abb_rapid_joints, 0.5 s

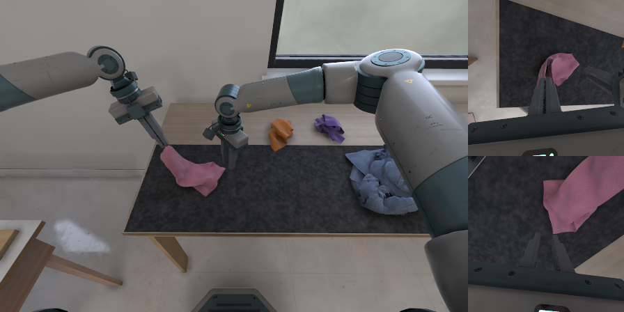R joints 93 12 -108 93 -87 71 -50, 585 20 73, -2 3 -100, 77 64 1, 26. L joints 92 51 -92 103 105 -79 -110, 584 231 179, -8 -29 -95, 34 -91 24, 2. Torso joints 708. Base. Head 0 49. Camera 135 2 630, 66 0 -76, 0 -100 0
T_ROB_R: MoveAbsJ [93.1,12.2,-108.2,93.0,-86.8,70.7,-50.5], vmax, fine, tool0;
T_ROB_R: g_MoveTo 25.9;
T_ROB_L: MoveAbsJ [92.1,50.6,-92.0,102.9,105.0,-79.0,-109.9], vmax, fine, tool0;
T_ROB_L: g_MoveTo 2.4;
Set_torso [707.7];
Set_base [0.0,0.0,0.0];
Set_head [0.0,48.8];

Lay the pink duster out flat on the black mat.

T_ROB_R: MoveAbsJ [91.4,8.5,-108.7,89.1,-88.3,71.4,-70.4], vmax, fine, tool0;
T_ROB_L: MoveAbsJ [92.1,50.6,-92.0,102.9,105.0,-79.0,-110.0], vmax, fine, tool0;
T_ROB_L: g_MoveTo 0.0;
